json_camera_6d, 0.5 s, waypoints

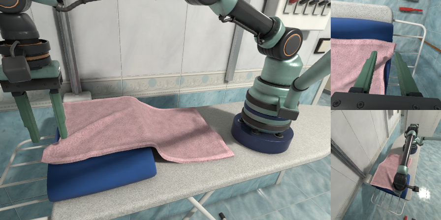R -226 46 378, -5 88 47, -94 12 -31, 36. Camera 1244, 5 -88 -47
{"arm": {"position": [-0.226, 0.046, 0.378], "rotation": [0.325, 0.461, -0.825, -0.944, 0.116, -0.308], "gripper": 0.036}}

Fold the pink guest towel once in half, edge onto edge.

{"arm": {"position": [-0.236, 0.091, 0.392], "rotation": [0.326, 0.461, -0.825, -0.944, 0.116, -0.308], "gripper": 0.036}}
